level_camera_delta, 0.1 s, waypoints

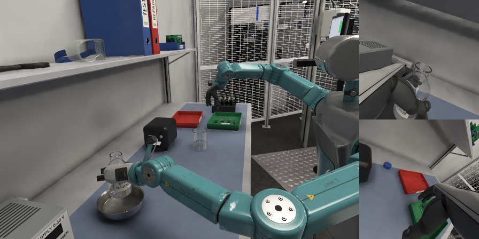R 161 327 1198, 0 100 0, -35 0 94, 83, tips 15 -2 124, 21 95 125, 4 96 125. L -217 378 647, -23 48 84, 97 1 26, 47, tips 14 -16 124, 21 -76 124, 5 -81 125. Camera 1362, -2 31 95, 100 6 0

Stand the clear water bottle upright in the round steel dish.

R501500499500500500501t500499500i500500500m500501500 L499502497501500499485t504471494i499515498m499514496
